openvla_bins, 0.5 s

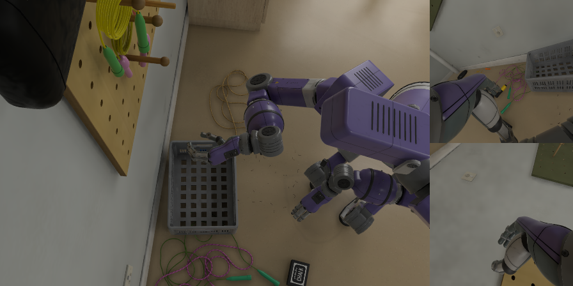R -49 -2 1320, -75 -42 51, -61 73 -30, 39, tips 15 20 125, 21 74 126, 4 74 125, -12 75 122. L 343 231 1652, -1 34 94, 78 -58 22, 96, tips 15 12 123, 21 -106 124, 4 -106 125, -13 -107 122. Camera 2034, 1 -34 -94

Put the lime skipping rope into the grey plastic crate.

115 98 40 162 89 114 104 128 128 128 128 128 128 128 128 128 128 128 128 128 128 128 128 128 128 255 128 128 128 128 128 128 128 128 128 128 128 128
